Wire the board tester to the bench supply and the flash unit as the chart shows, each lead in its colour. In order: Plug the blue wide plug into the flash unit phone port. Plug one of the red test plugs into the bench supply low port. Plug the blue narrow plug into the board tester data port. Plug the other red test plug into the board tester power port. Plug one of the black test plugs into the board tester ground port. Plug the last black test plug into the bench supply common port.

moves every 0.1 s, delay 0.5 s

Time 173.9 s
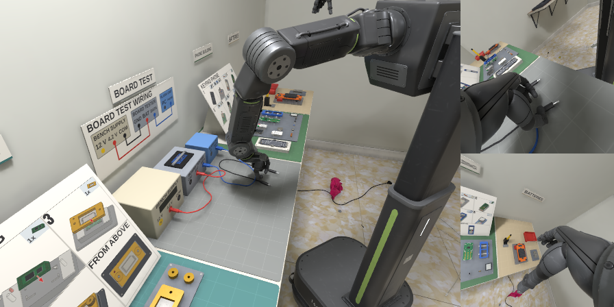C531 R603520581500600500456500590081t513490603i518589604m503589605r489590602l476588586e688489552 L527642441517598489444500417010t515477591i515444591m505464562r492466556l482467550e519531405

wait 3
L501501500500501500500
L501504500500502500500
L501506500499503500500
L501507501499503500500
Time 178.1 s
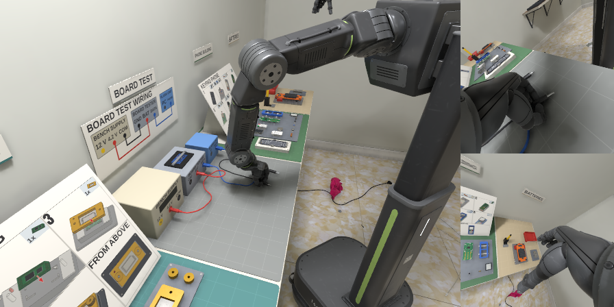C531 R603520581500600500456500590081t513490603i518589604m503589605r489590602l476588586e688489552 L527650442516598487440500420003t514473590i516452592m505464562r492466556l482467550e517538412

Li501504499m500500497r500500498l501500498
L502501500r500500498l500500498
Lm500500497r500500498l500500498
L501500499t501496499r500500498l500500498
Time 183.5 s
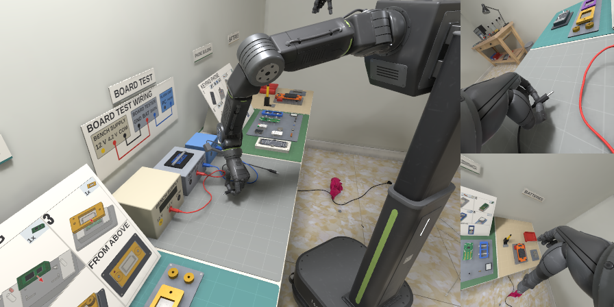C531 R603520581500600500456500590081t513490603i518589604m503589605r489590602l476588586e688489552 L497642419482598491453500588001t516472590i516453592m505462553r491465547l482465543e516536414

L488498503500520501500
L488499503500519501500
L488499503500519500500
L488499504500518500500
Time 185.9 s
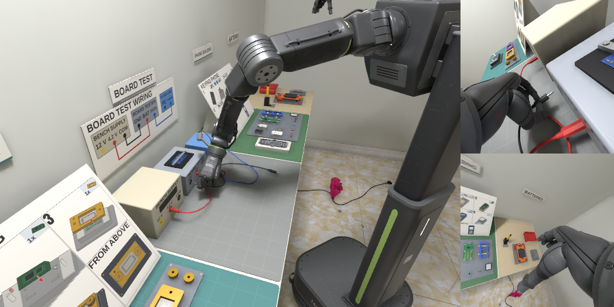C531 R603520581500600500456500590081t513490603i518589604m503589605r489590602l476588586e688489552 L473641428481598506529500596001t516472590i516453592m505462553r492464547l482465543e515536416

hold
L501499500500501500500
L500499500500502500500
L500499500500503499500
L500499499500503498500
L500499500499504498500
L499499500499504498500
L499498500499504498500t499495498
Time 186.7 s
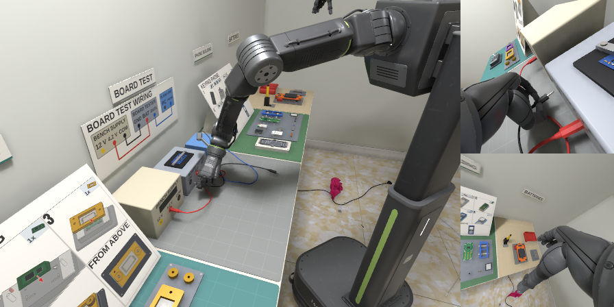C531 R603520581500600500456500590081t513490603i518589604m503589605r489590602l476588586e688489552 L473641428481598506529500596001t516472590i516453592m505462553r492464547l482465543e515536416

L499498500500504498500
hold
L500499500
hold
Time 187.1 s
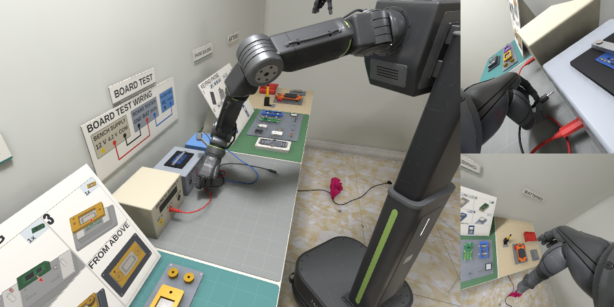C531 R603520581500600500456500590081t513490603i518589604m503589605r489590602l476588586e688489552 L473641428483598506533500594001t516472590i516453592m505462553r492464547l482465543e515536416

hold
hold
hold
hold
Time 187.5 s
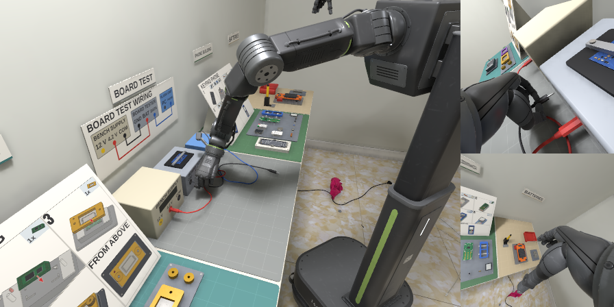C531 R603520581500600500456500590081t513490603i518589604m503589605r489590602l476588586e688489552 L472641428486599506537499593001t514472590i516453592m505462553r492464547l482465543e515536415

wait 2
L501499499500499500500
L501499499500498500500
L501499500500497500500
L501499500500497500500
L501499500500496500500
L501499500500496500500
L501499500499496500500
hold
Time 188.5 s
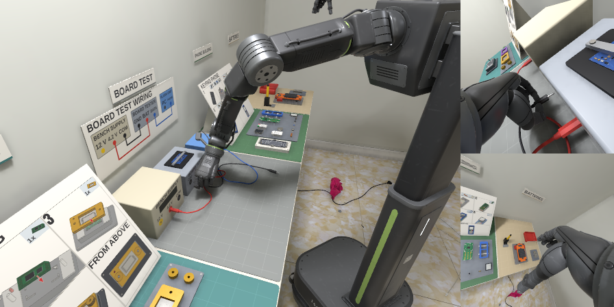C531 R603520581500600500456500590081t513490603i518589604m503589605r489590602l476588586e688489552 L472641428486599506536499593001t514472590i516454592m505462553r492464547l482465543e515536416

L501498499500498500500
hold
hold
L501499500
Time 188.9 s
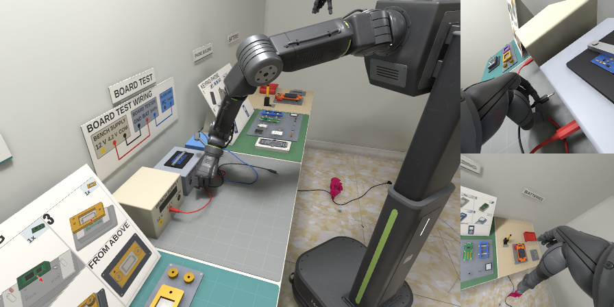C531 R603520581500600500456500590081t513490603i518589604m503589605r489590602l476588586e688489552 L472641428486599506532499595001t514472590i516454592m505462553r492464547l482465543e515537416

hold
hold
hold
hold
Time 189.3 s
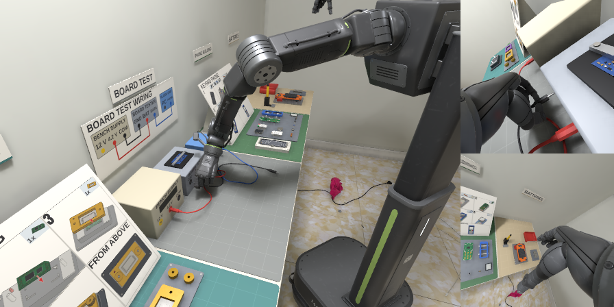C531 R603520581500600500456500590081t513490603i518589604m503589605r489590602l476588586e688489552 L472641428486599505529500596001t514472590i516454592m505462553r492464547l482465543e515537417

hold
L501499500
Lt502494497
hold
L500499501
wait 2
L500499500
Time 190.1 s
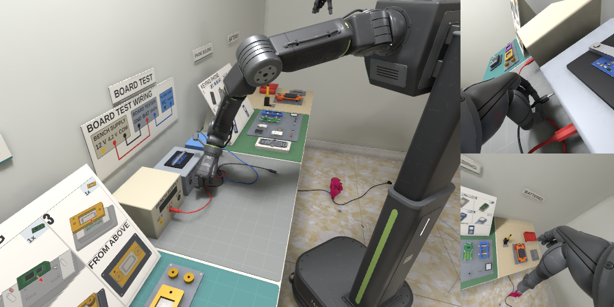C531 R603520581500600500456500590081t513490603i518589604m503589605r489590602l476588586e688489552 L472641428486599505529499596001t514472590i516454592m505462553r492464547l482465543e515537417

hold
L500499500
L500499500
hold
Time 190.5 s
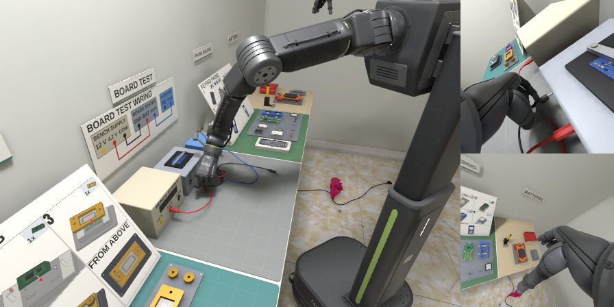C531 R603520581500600500456500590081t513490603i518589604m503589605r489590602l476588586e688489552 L471641429486599505529499596001t515472590i516454592m505462553r492464547l482465543e515537417

L499499500
hold
L499499500
hold
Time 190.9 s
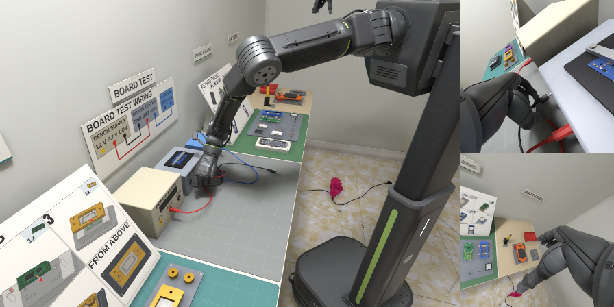C531 R603520581500600500456500590081t513490603i518589604m503589605r489590602l476588586e688489552 L471641429486599505530499596001t515472590i516454592m505462553r492464547l482465543e515537418

L500499500
hold
hold
hold
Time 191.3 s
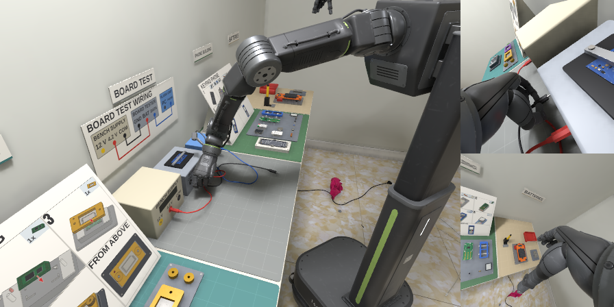C531 R603520581500600500456500590081t513490603i518589604m503589605r489590602l476588586e688489552 L470641429486599505529499596001t515472590i516453592m505462553r492464547l482465543e515537418

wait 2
L500499500t501492496i501508496
Lt501489495i502510495
L500499501i502510494
L499499501t502489495i502511494
hold
L499499501
L499499501
L499499502
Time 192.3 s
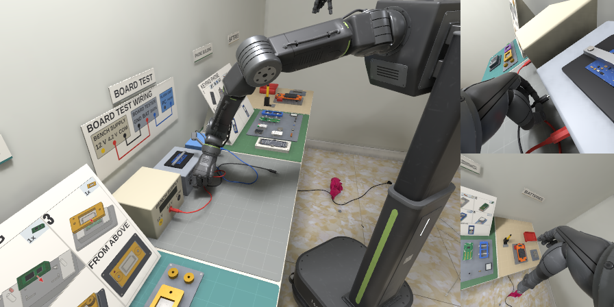C531 R603520581500600500456500590081t513490603i518589604m503589605r489590602l476588586e688489552 L470641429485599505529499596001t514471590i515454592m505462553r492464547l482465543e515537418

hold
L499499501
L498499501
hold
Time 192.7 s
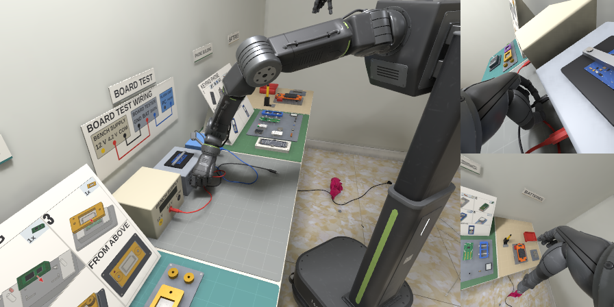C531 R603520581500600500456500590081t513490603i518589604m503589605r489590602l476588586e688489552 L470641429485599505529499596000t514471590i517454592m505462553r492464547l482465543e515538418

L498499502
hold
L498499502
hold
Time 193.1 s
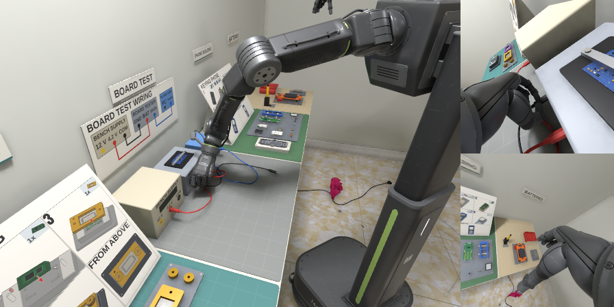C531 R603520581500600500456500590081t513490603i518589604m503589605r489590602l476588586e688489552 L469641429485599505529499596000t514471590i517454592m505462553r492464547l482465543e515538419

L498499502
L498499502
L497499502
L497499502
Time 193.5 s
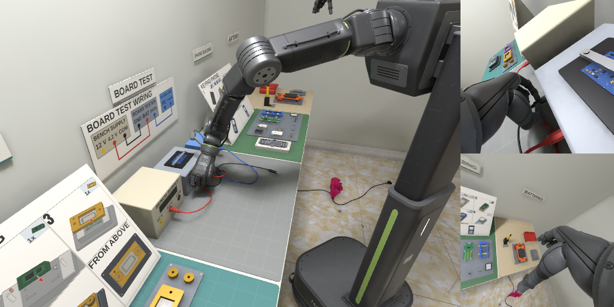C531 R603520581500600500456500590081t513490603i518589604m503589605r489590602l476588586e688489552 L469641430485599505529499596000t514471590i517454592m505462553r492464547l482465543e515538419

L496499502
hold
L496500502t504489495i501511493
L497500502
hold
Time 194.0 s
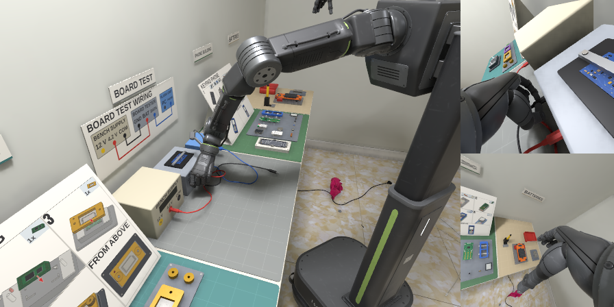C531 R603520581500600500456500590081t513490603i518589604m503589605r489590602l476588586e688489552 L469641430485599505529499596000t514471590i517454592m505462553r492464547l482465543e515538419

hold
hold
hold
hold
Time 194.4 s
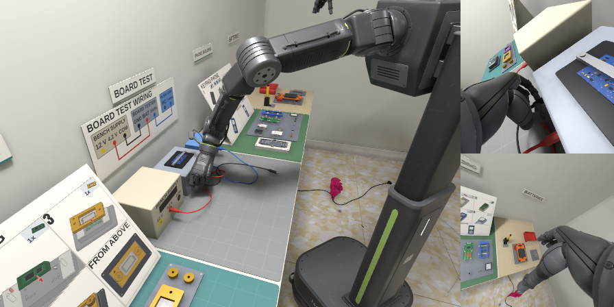C531 R603520581500600500456500590081t513490603i518589604m503589605r489590602l476588586e688489552 L468641430485599505529499596000t513471590i517454592m505462553r492464547l482465543e515538420

hold
hold
L498500501
hold
hold
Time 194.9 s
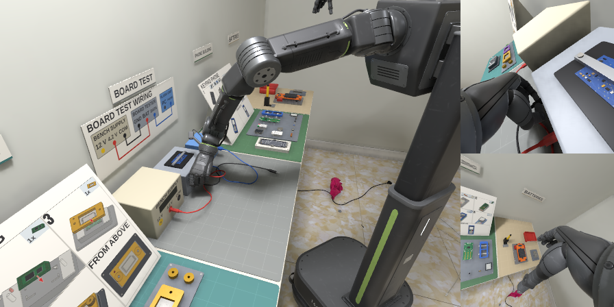C531 R603520581500600500456500590081t513490603i518589604m503589605r489590602l476588586e688489552 L467641430485599505529499596000t513471590i515454592m505462553r492464547l482465543e515538420

L498500501
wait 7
L499500500t505490495
L500500500
L501500499
L502500499t504491496i502510494
L503500499
L503500498
L503500498
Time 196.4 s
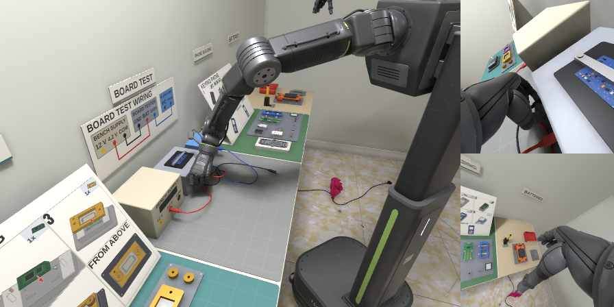C531 R603520581500600500456500590081t513490603i518589604m503589605r489590602l476588586e688489552 L467641430485599505529499596000t514471590i515454592m505462553r492464547l482465543e515539420

hold
hold
hold
hold
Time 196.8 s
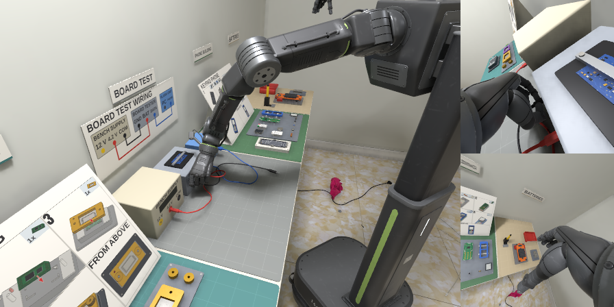C531 R603520581500600500456500590081t513490603i518589604m503589605r489590602l476588586e688489552 L468641430485599505530499596000t515471590i517454592m505462553r492464547l482465543e515538420

hold
L502499499
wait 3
Lt501493497i500508495
Lt501498499i500503499
Lt500501500i501500500
Lt500501500i501499500
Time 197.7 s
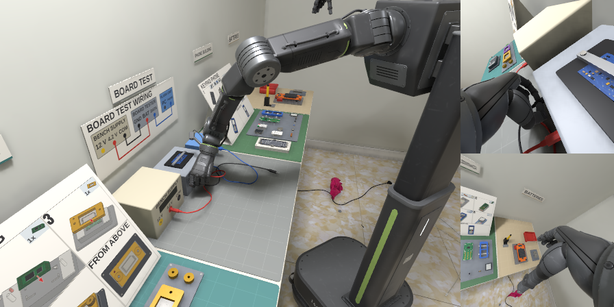C531 R603520581500600500456500590081t513490603i518589604m503589605r489590602l476588586e688489552 L468641430486599505530499596000t516471590i517454592m505462553r492464547l482465543e515538419

L501500500t500501500i500498500
Lt500502500i500497500
Lt500505500i500492500m500500501r500501501l500500501
Lt498509500i499489499m500501505r500500503l500500502
Lt498506500i498492499m500500505r500502505l500501503
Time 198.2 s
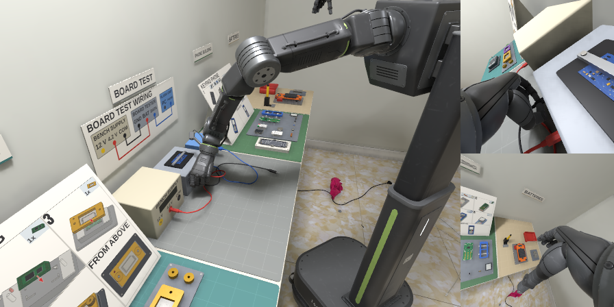C531 R603520581500600500456500590081t513490603i518589604m503589605r489590602l476588586e689489552 L468641430486599505530499596002t516473590i516454592m505462553r492464547l482465543e515538419

Lt498501500i498496500m500500505r500501503l501502504
Lm500500505r500502503l500501502
Lr500501503l500500501
Lm500500503l500500501
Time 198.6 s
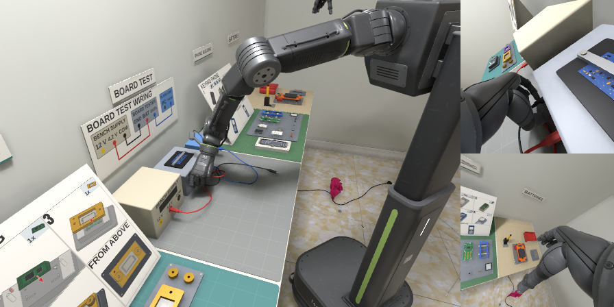C531 R603520581500600500456500590081t513490603i518589604m503589605r489590602l476588586e688489552 L468641430486599505529499596007t516475590i517450592m505462553r492464547l482465543e515538419

hold
Lm500500501r500500502l501501503
Ll500500501
Ll500500501
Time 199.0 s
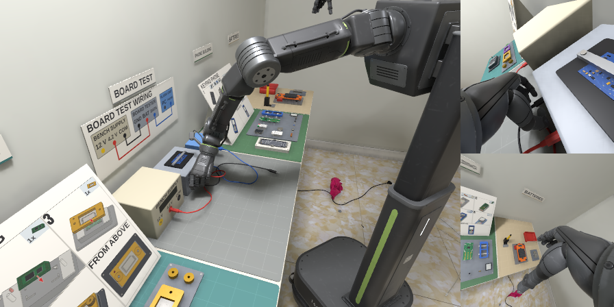C531 R603520581500600500456500590081t513490603i518589604m503589605r489590602l476588586e689489552 L468641430486599505529499596015t514480590i515442592m505463559r492466552l482467547e515538419

L502497500l500500501
L502494500
L503492499
L503490499
L503489500
L504489500
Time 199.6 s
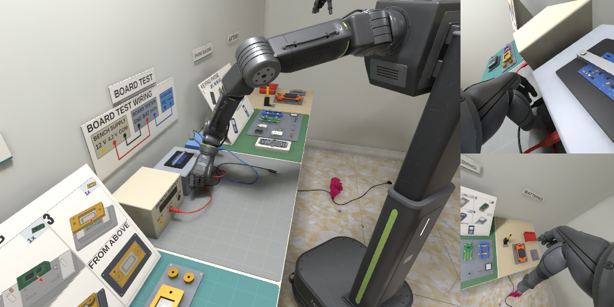C531 R603520581500600500456500590081t513490603i518589604m503589605r489590602l476588586e688489552 L468641430486599505529499596014t514479590i514442592m505463562r492467556l482467549e515538419

L506489500500498500500
L507488500500495500500
L509488501500492500500
L510488502500488500500
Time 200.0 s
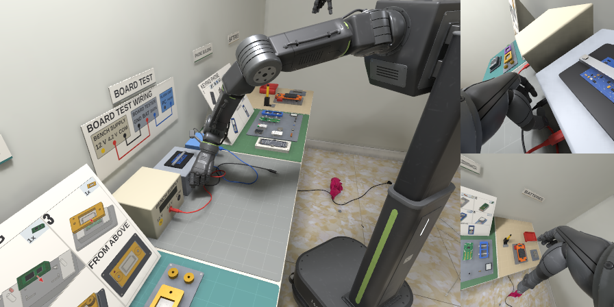C531 R603520581500600500456500590081t513490603i518589604m503589605r489590602l476588586e688489552 L469639430485599505530499596014t514479590i514442592m505463562r492467556l482467550e515537418

L512489503500485500500
L513489503500483500500
L514491504500482500500
L515492504500482500500
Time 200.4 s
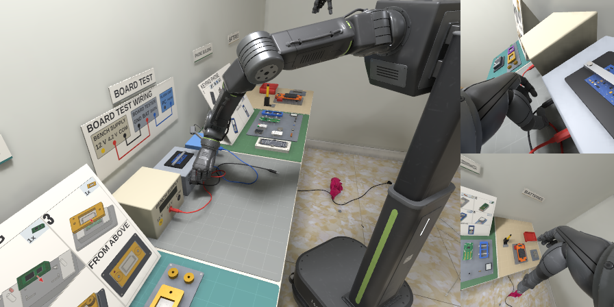C531 R603520581500600500456500590081t513490603i518589604m503589605r489590602l476588586e688489552 L470635430485599505526499596014t514479590i514442592m505463562r492467556l482467550e515535415

L516493505500481500500
L517493505500481500500
L518494506499480500500
L518495507499480500500
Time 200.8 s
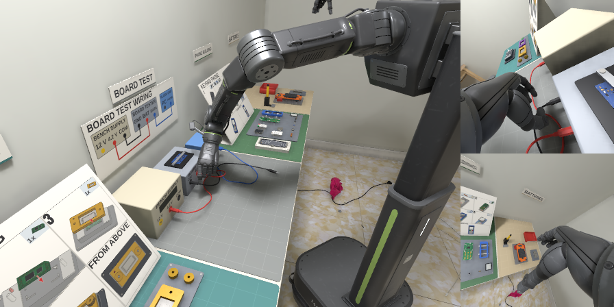C531 R603520581500600500456500590081t513490603i518589604m503589605r489590602l476588586e688489552 L474632431485599502509499600014t514479590i514442592m505463562r492467556l482467550e516534414

L518496507500479500500e496498510
L518496507500478501500
L518495507500478501500e495494512
L519495507499478500500
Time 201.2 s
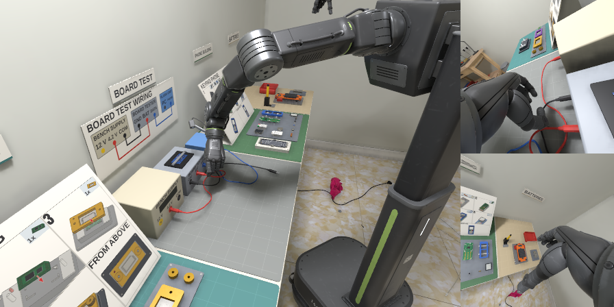C531 R603520581500600500456500590081t513490603i518589604m503589605r489590602l476588586e688489552 L479629432484599499487499599014t514479590i514442592m505463562r492467556l482467550e515534415

L520496508500478500500e496495511
L520497509500477500500
L521498509500477500500
L521498508500476500500
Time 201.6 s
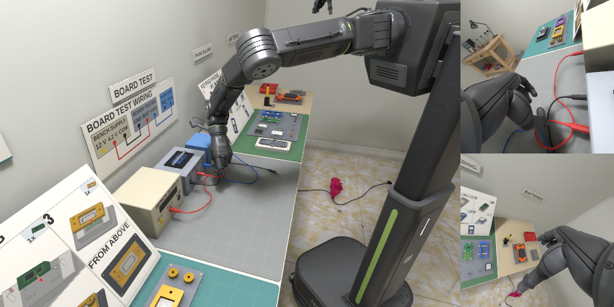C531 R603520581500600500456500590081t513490603i518589604m503589605r489590602l476588586e688489552 L485628434484599494462499593014t514479590i514442592m505463562r492467556l482467550e515533417

L521498508500476500500
L520499509500476500500
L521499509500476500500
L521500509500477499500
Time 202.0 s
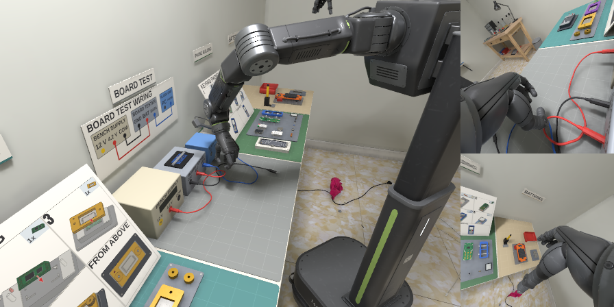C531 R603520581500600500456500590081t513490603i518589604m503589605r489590602l476588586e688489552 L491627437486598490439499579014t514479590i514442592m505463562r492467556l482467550e514531420

L520500509500477500500
L520501509500476500500
L520501509500476500500
L520501509500476500500
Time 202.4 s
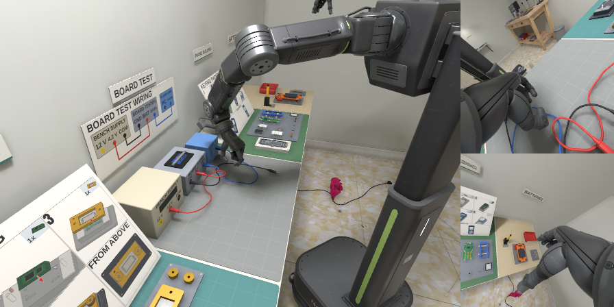C531 R603520581500600500456500590081t513490603i518589604m503589605r489590602l476588586e688489552 L498627440489598486419499559014t514479590i514442592m505463562r492467556l482467550e514531420

L520501509500476499500
L519501509500476499500
L519501509500476500500t500499500i500502500
L519502509500477500500t500496499i500505498m500500499r500500499l500500499
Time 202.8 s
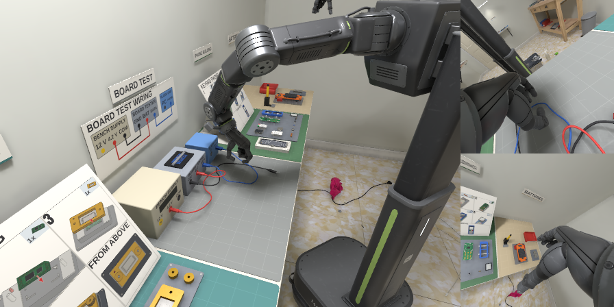C531 R603520581500600500456500590081t513490603i518589604m503589605r489590602l476588586e688489552 L505627443493598483406499534014t514479590i514442592m505463562r492467556l482467550e514532419

L519502509500477500500t500499499i500502499m500501500r500499500l501500500
L519503508500477500500t501495499i501504499m500500499r500500499l500500499
L519503509500478500500t500501500i500500501m500500501r500500501l500500501
L518504509500478500500t500497499i500504499m500500499r500500499l500500499
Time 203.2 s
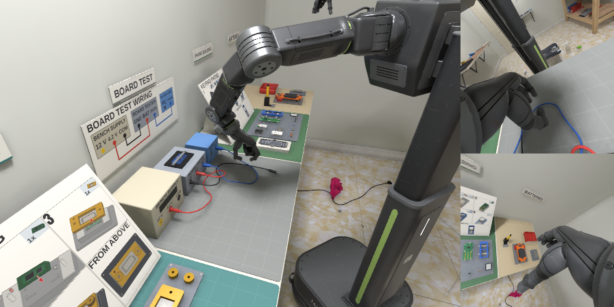C531 R603520581500600500456500590081t513490603i518589604m503589605r489590602l476588586e688489552 L512628446498598481400500507014t514479590i514442592m505463562r492467556l482467550e515532416

L518504508500478500500t500502501i499498501m500500501r500500501l500500501
L517504508500478500500t500501501
L517504508501479500500
L516504508501480499500i500499500
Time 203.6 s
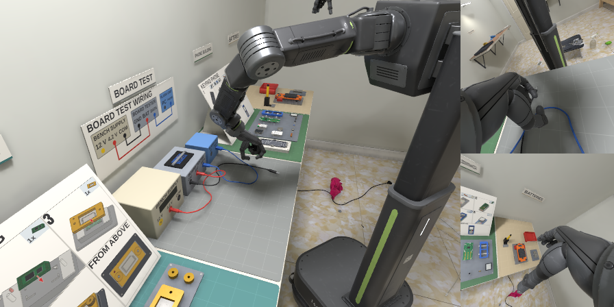C531 R603520581500600500456500590081t513490603i518589604m503589605r489590602l476588586e688489552 L518629449503598481402499479009t514476590i515446591m505464562r492466555l482467550e516532413

L516505507500480499500
L515505507500480500500
L515506506500481500500
L514506505500482500500
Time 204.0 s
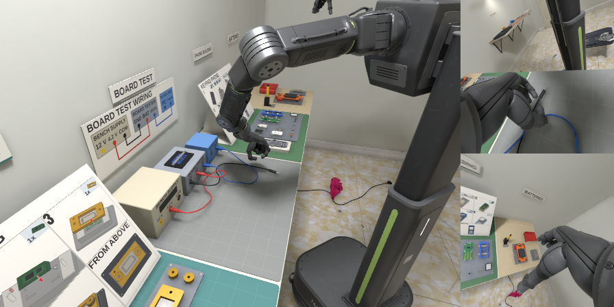C531 R603520581500600500456500590081t513490603i518589604m503589605r489590602l476588586e688489552 L524631452508598482411499455010t514476590i514445592m505464562r492466556l482467550e517531410

L513506505500482500500
L512507505500483500500
L511508505501485500500
L510508505501487500500
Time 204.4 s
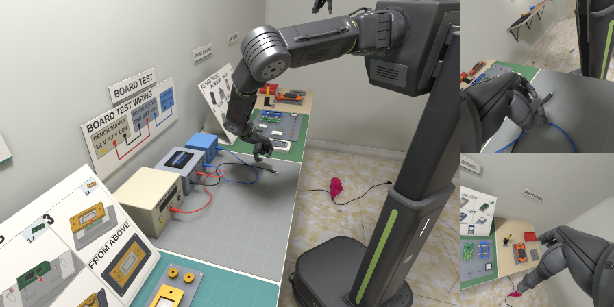C531 R603520581500600500456500590081t513490603i518589604m503589605r489590602l476588586e688489552 L529633455513598484424499435010t514477590i515444591m505463563r492466556l482467551e518531408

L509508504500491500500
L508509504500495500500
L507509503
L506509502
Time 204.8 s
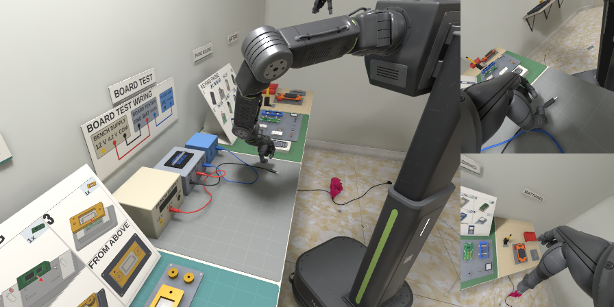C531 R603520581500600500456500590081t513490603i518589604m503589605r489590602l476588586e688489552 L533636457516598487439499420010t514477590i515444591m505463563r492466556l482467551e518531407

L505509501
L504509501
L502507500
hold
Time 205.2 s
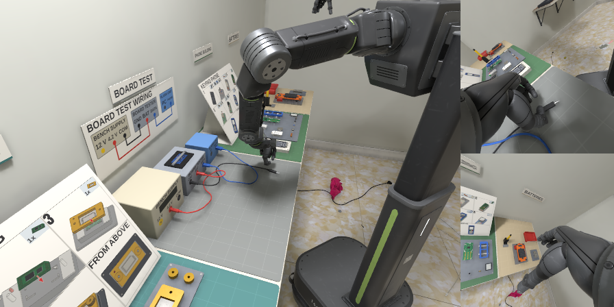C531 R603520581500600500456500590081t513490603i518589604m503589605r489590602l476588586e688489552 L536639459517598489448499415010t514477590i515444591m505463563r492466556l482467551e518532408

hold
hold
L502499500
hold
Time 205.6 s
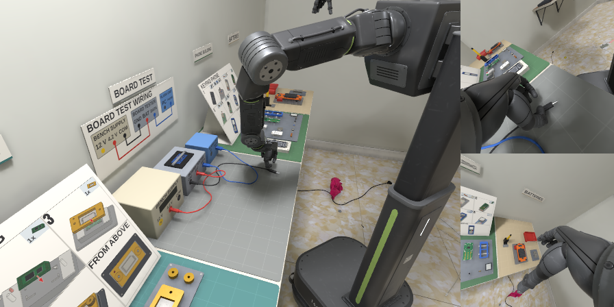C531 R603520581500600500456500590081t513490603i518589604m503589605r489590602l476588586e688489552 L537642459518598489448500415010t514477590i515444591m505463563r492466556l482467551e517534411

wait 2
L501500500
L501503501500501500500
L501505501500502500500
L501506501500503500500
L501506500500504500500
L501506500
L501507499
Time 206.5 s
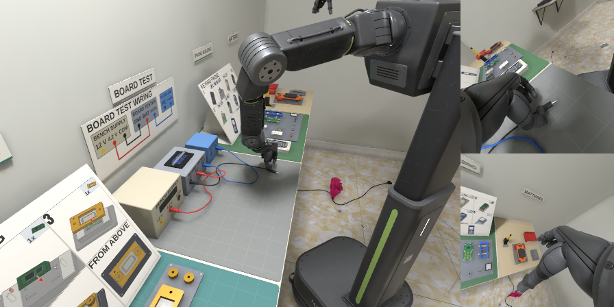C531 R603520581500600500456500590081t513490603i518589604m503589605r489590602l476588586e688489552 L537643459517598489448500415010t514477590i515444591m505463563r492466556l482467551e516535412

L501507499
L501507499
L501506500
L501505500
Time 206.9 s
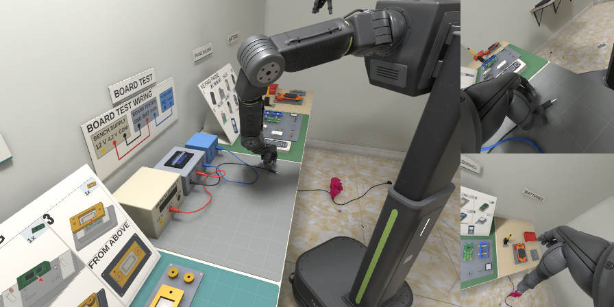C531 R603520581500600500456500590081t513490603i518589604m503589605r489590602l476588586e688489552 L537645460517598488445500416010t514477590i515444591m505463563r492466556l482467551e516536414

L501504500
hold
L502501499
L502501499
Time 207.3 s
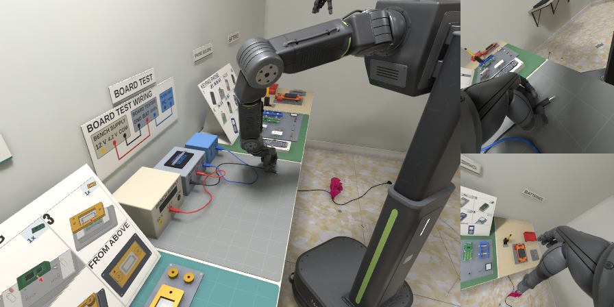C531 R603520581500600500456500590081t513490603i518589604m503589605r489590602l476588586e688489552 L537648460517598488444500417010t514477590i515444591m505463563r492466556l482467551e516538416

hold
L501501500
hold
L501501500
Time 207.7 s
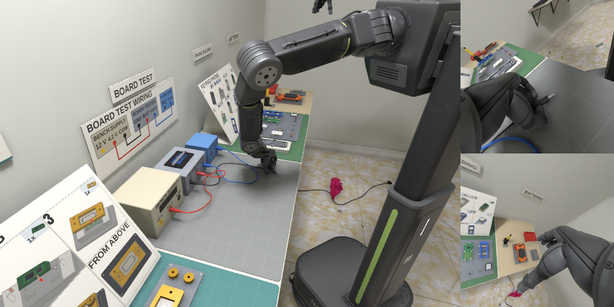C531 R603520581500600500456500590081t513490603i518589604m503589605r489590602l476588586e688489552 L537649460517598488444500417010t514477590i515444591m505463563r492466556l482467551e515540417

hold
L501501499
hold
L501501499
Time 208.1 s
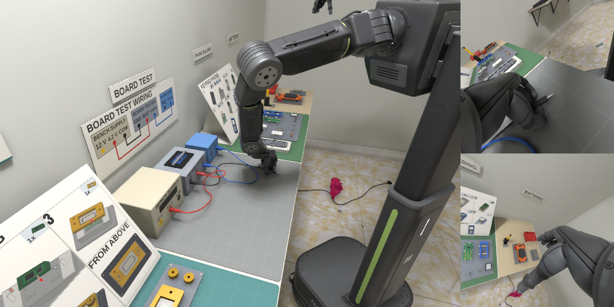C531 R603520581500600500456500590081t513490603i518589604m503589605r489590602l476588586e688489552 L537650460517598488444500417010t514477590i515444591m505463563r492466556l482467551e516540418

hold
L501499500
Lt500501501
hold
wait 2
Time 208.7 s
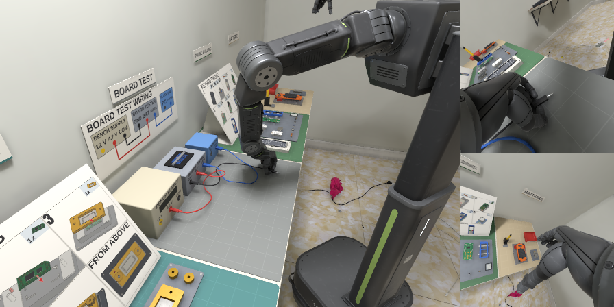C531 R603520581500600500456500590081t513490603i518589604m503589605r489590602l476588586e688489552 L537650460517598488444500417010t514476590i515444591m505463563r492466556l482467551e516540418

hold
L501500499t500497500i500503500
Lt500495500i500505500
hold
Li501505500
Li501505500
Lt500499500i501505500
Lt500503500i500501500r500500499
Lt500499499i500502499m500500499l500500499
